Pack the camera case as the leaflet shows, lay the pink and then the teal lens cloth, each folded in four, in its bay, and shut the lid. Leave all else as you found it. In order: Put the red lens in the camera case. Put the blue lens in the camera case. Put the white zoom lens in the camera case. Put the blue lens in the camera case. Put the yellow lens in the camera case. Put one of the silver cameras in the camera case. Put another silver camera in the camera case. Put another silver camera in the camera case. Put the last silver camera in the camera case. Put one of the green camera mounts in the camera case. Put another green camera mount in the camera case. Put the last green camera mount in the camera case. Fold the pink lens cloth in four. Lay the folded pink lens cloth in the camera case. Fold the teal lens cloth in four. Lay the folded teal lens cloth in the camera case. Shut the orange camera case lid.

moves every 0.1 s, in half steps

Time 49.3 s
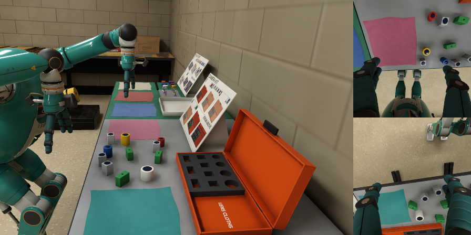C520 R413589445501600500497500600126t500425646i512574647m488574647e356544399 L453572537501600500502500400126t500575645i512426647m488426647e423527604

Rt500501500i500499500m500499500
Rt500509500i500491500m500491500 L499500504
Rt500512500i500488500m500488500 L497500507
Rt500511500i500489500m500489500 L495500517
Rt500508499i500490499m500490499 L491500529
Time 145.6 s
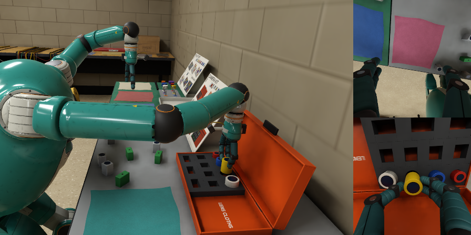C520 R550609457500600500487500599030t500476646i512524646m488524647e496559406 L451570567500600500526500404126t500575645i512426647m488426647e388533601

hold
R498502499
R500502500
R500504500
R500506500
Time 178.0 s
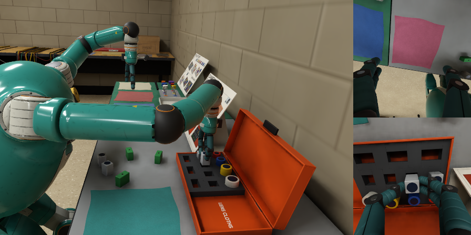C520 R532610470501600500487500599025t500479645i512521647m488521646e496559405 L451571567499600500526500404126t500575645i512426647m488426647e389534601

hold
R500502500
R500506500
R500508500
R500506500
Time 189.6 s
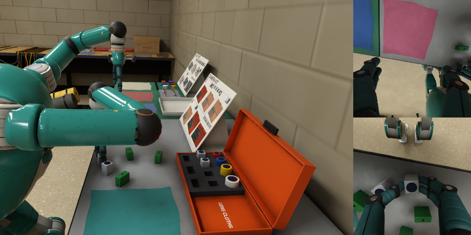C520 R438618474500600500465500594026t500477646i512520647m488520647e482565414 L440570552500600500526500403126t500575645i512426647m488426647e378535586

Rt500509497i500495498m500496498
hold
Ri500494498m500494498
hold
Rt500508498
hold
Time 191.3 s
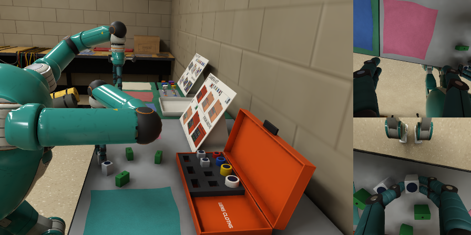C520 R438616474500600500465500594025t500479645i512520647m488521646e482564414 L440570552500600500526500403126t500575645i512426647m488426647e378535586

R500488500
R500482500
R500478500
R500472500
R503464499
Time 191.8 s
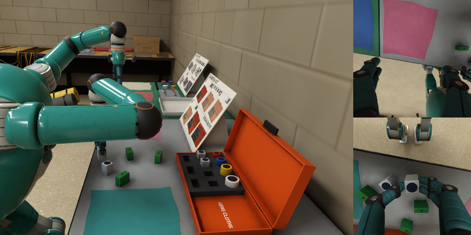C520 R438611474500600500465500593025t500479645i512520647m488521646e482561414 L440570552500600500526500403126t500575645i512426647m488426647e378535586

R509462499
R519464497
R535474493500502500500
R549484490500504500500
R561492488500506500500
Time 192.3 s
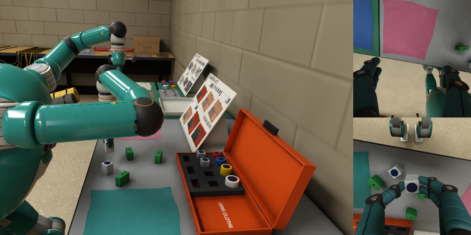C520 R448602472500600500467500594025t500479645i512520647m488521646e483556409 L440570552500600500526500403126t500575645i512426647m488426647e377535586

R570498487500506500500
R572500486499504497500
R572500486499504497500
R572500486500506500500e502496464
R572500486500506500500e501498466
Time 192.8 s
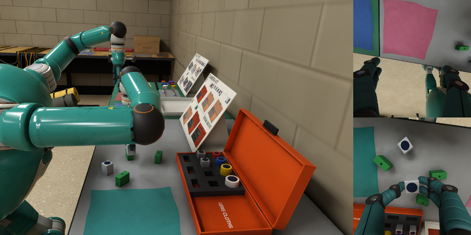C520 R468602468500600500472500596025t500479645i512520647m488521646e484556397 L440571552500600500526500403126t500575645i512426647m488426647e378535586

R572500486501504498500e500500468
R572500486501504498500e499496476
R571500485500506500500
R572498486500506500500
R572500486500504500500
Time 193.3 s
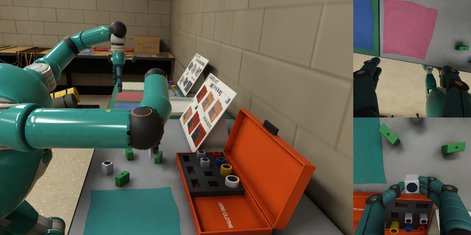C520 R488602464500600500476500597025t500479645i512520647m488521646e484556391 L440570552500600500526500403126t500575645i512426647m488426647e377534586

R572500486501504498500
R571500485501506498500
R571500485501506498500
R572500486501506498500
R572500486
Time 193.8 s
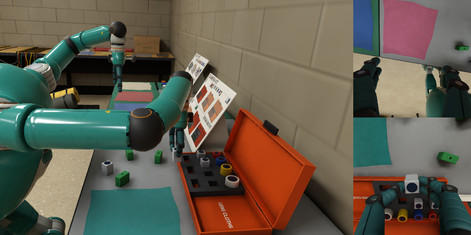C520 R508602460500600500481500598025t500479645i512520647m488521646e484557390 L440570552500600500526500403126t500575645i512426647m488426647e377534586

R572498488498504499500
R572498486498506499500
R570500487501506498500
R566500486501504498500
R561500488501504498500e500488526
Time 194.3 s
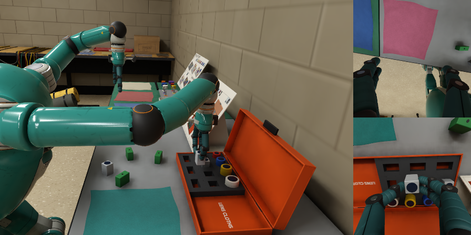C520 R528602456500600500485500599025t500479645i512520647m488521646e484556396 L440570552500600500526500403126t500575645i512426647m488426647e377534586

R551504490501504498500
R535510494
R519520497
R510524497
R502524501
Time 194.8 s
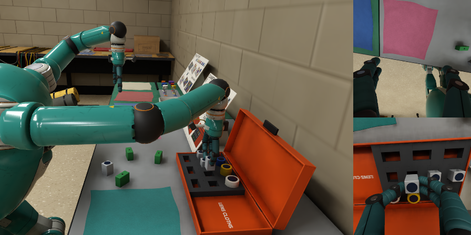C520 R534606455500600500487500599025t500479645i512520647m488521646e484557400 L440570552500600500526500403126t500575645i512426647m488426647e377534586

R499518502
R500512500
hold
hold
hold
R498500499500502500500
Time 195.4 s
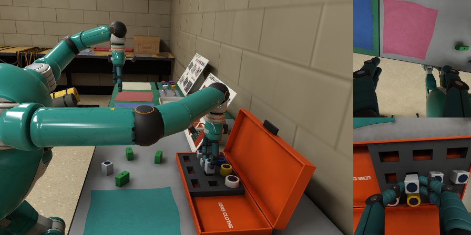C520 R535609455501600500487500599025t500479645i512520647m488521646e484558400 L440570552500600500526500403126t500575645i512426647m488426647e377534586

R498502499
R500504500
R500504500
R499504502
R500504500
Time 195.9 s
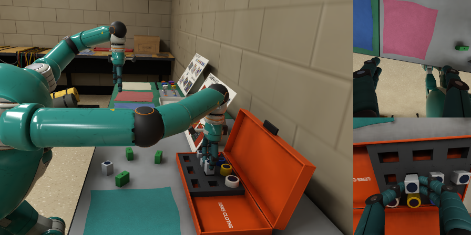C520 R534610455501600500488500599025t500479645i512520647m488521646e484559399 L440570552500600500526500403126t500575645i512426647m488426647e377534586

R500506500
R500506500
R500508500
R500508500
R500508500
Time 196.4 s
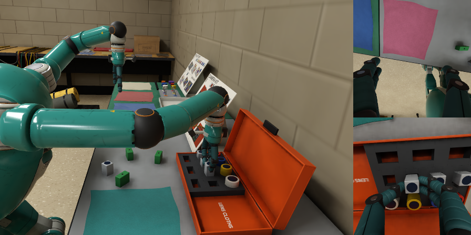C520 R534612455501600500488500599025t500479645i512520647m488521646e484560399 L440570552500600500526500403126t500575645i512426647m488426647e377534586

R500508500
R498510499
R498510499
R500508500
R502506501
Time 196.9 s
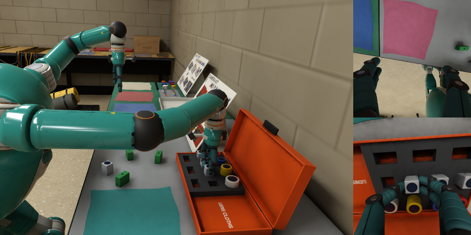C520 R534614455501600500488500599025t500479645i512520647m488521646e484561399 L440570552500600500526500403126t500575645i512426647m488426647e377534586

R500508500
R500508500m500495499
R500508500
R500508500
R500508500
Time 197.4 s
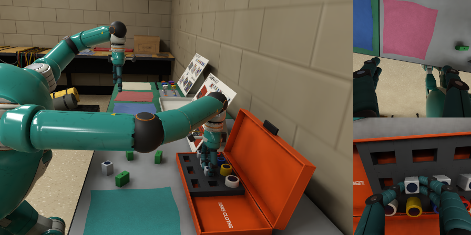C520 R534616455501600500488500599025t500479645i512520646m488521646e484562399 L439570552500600500526500403126t500575645i512426647m488426647e377534586

R500500500
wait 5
Rt500507498i500495499m500496499
Rt500503499i500498499m500498499
Rt500499500i500501500m500501500
Rt500498500i500502500m500502500
Rt500497500i500503500m500503500
Rt500497500i500503500m500504500
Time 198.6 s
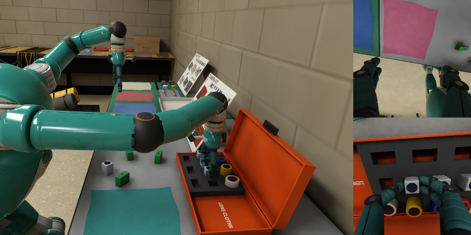C520 R534616455501600500488500599030t500476646i512523647m488523646e484562399 L440570552500600500526500403126t500575645i512426647m488426647e377534586

Rm500502500
Rt500498500i500502500
Rm500501500
hold
hold
hold
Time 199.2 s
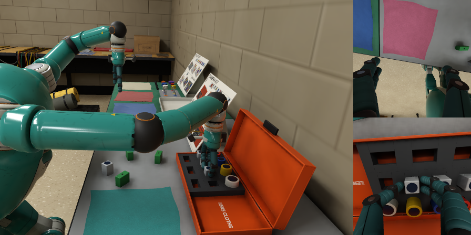C520 R534616455501600500488500599034t500474646i512525647m488525646e484562399 L440570552500600500526500403126t500575645i512426647m488426647e377534586

R500496500
R500488500
R500480500
R500472500
R500464500
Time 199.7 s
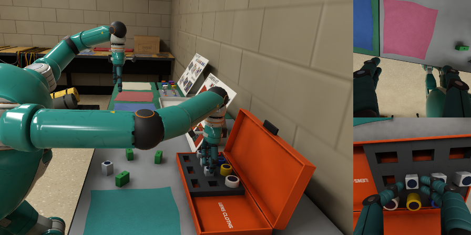C520 R534611455501600500488500599035t500474646i512525647m488525646e484560399 L440570552500600500526500403126t500575645i512426647m488426647e377534586

R496460500
R480462501500496500500
R462470502499490502500
R445484504499486502500
R429494504500484500500
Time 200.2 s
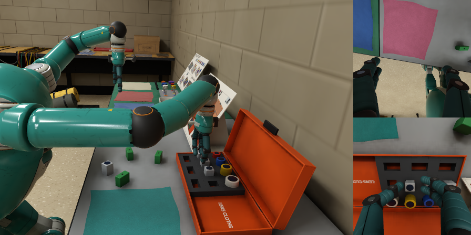C520 R524603455501600500480500598035t500473646i512525647m488525646e484557395 L440570552500600500526500403126t500575645i512426647m488426647e377534586

R424498502500482500500e499500461
R421500503499482502500e497498469
R423502504499482502500e498502473
R423500504501482503500e498504478
R423498504501482503500e499502487
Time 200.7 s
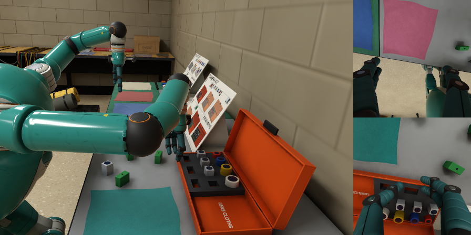C520 R503603456501600500463500593035t500473646i512525647m488525646e483558385 L440570552500600500526500403126t500575645i512426647m488426647e377535586

R422498505499482502500e498500488
R423502504499482502500
R423500504499482502500
R423500504499480502500
R422498505499480502500
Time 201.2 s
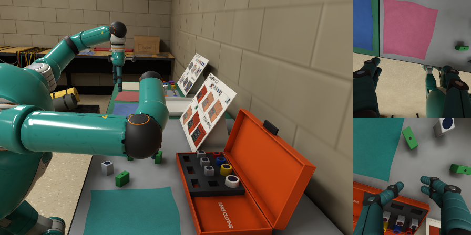C520 R481603458501600500446500584035t500473646i512525647m488525646e483558384 L440570552500600500526500403126t500575645i512426647m488426647e377534586

R421498505499482502500
R423500504499482502500
R423500504501482503500
R423498504501482503500e502494522
R428498503500482500500
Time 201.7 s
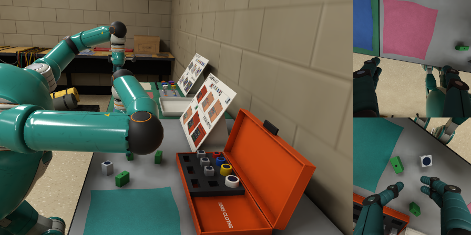C520 R459603459500600500433500574035t500473646i512525647m488525646e484558388 L440571552499600500526500403126t500575645i512426647m488426647e377535586

R432500503500484500500
R443502503499486502500
R454506503499488502500
R471512501
R488518502
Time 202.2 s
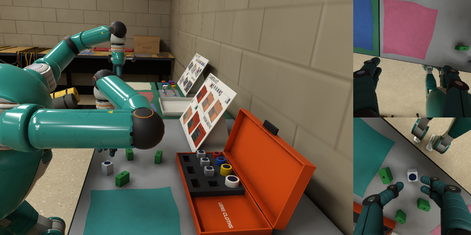C520 R447605459500600500425500567035t500474646i512525647m488525646e484559396 L440570552500600500526500403126t500575645i512426647m488426647e378535586

R497518501
R500514500
hold
R500502500
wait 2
R500504500500498500500t500495500i500505500m500504500
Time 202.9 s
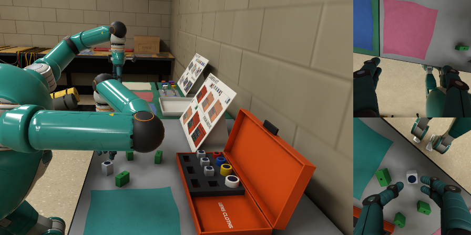C520 R447607459500600500426500567035t500474646i512525647m488525646e484561396 L440570552500600500526500403126t500575645i512426647m488426647e378535586

R500510500
R500516500500496500500t500496500m500504500
R498522499
R498524499500498500500
R500524500
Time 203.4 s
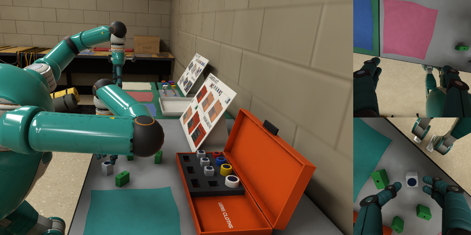C520 R447612459500600500424500565044t500469646i512530647m488530647e484564396 L440570552500600500526500403126t500575645i512426647m488426647e378535586

R500524500502498501500
R499524497
R501518498
R500512500
hold
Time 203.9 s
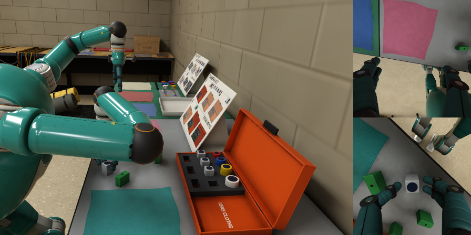C520 R447618459499600500423499564044t500469646i512530647m488530647e484567394 L440570552500600500526500403126t500575645i512426647m488426647e378535586

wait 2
Rt500505500i500495500m500495500
hold
Rt500505500i500495500m500495500
Rt500505500i500495500m500495500
Rt500505500i500495500m500495500
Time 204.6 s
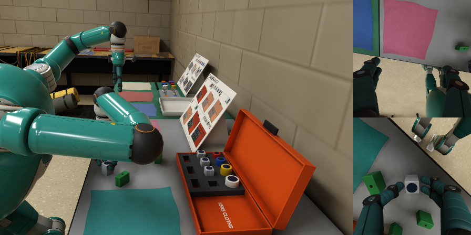C520 R447618459499600500423499564033t500474646i512525647m488525647e484568394 L440570552500600500526500403126t500575645i512426647m488426647e378535586

Rt500505500i500495500m500495500
Rt500505500i500495500m500495500
Rt500501500i500499500m500498500
Rt500504498i500498499m500498499
Rt500507497i500495498m500496498
Rt500509497i500494498m500494498
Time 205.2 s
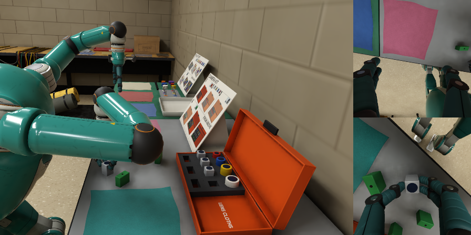C520 R447618459499600500423499564026t500478645i512521647m488521647e484568394 L440570552500600500526500403126t500575645i512426647m488426647e378535586

hold
hold
Rt500507498
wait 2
R500498500
R500496500
R500492500
R500492500
